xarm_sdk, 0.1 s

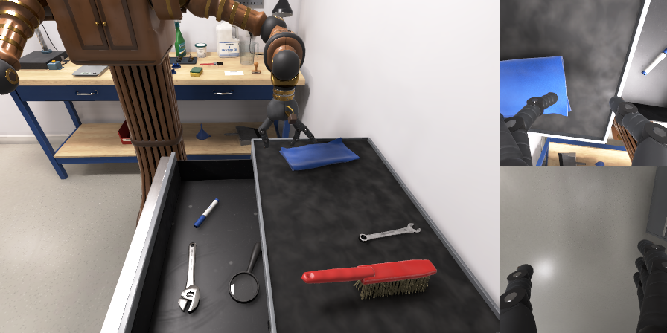R 700 -237 315, 0 0 -100, 0 100 0, 126, tips 0 -75 145, 23 74 147, 0 74 147, -23 74 147. L 458 568 252, 8 2 -100, 9 -100 -1, 65, tips 0 42 145, 23 -102 129, 0 -41 147, -23 -103 129. Camera 1132 426 708, -77 6 -63, 6 100 2
right.set_servo_cartesian([699.7, -237.0, 315.2, -180.0, 0.0, 180.0])
right.set_gripper_position(850)
right.move_thumb(0.0, -75.3, 145.1)
right.move_index(23.0, 73.6, 146.7)
right.move_middle(0.0, 73.6, 146.7)
right.move_ring(-23.0, 73.6, 146.7)
left.set_servo_cartesian([458.3, 567.8, 251.8, -179.5, -4.9, 4.8])
left.set_gripper_position(441)
left.move_thumb(0.0, 42.3, 144.9)
left.move_index(23.0, -102.5, 128.8)
left.move_middle(0.0, -40.9, 146.7)
left.move_ring(-23.0, -102.7, 129.1)

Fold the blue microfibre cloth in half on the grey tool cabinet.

right.set_servo_cartesian([699.7, -237.1, 315.2, -180.0, 0.0, 180.0])
left.set_servo_cartesian([453.9, 579.6, 249.8, -179.8, -4.4, 8.1])
left.set_gripper_position(413)
left.move_thumb(0.0, 39.3, 144.4)
left.move_index(23.0, -102.5, 128.7)
left.move_middle(0.0, -36.4, 146.2)
left.move_ring(-23.0, -101.9, 129.9)
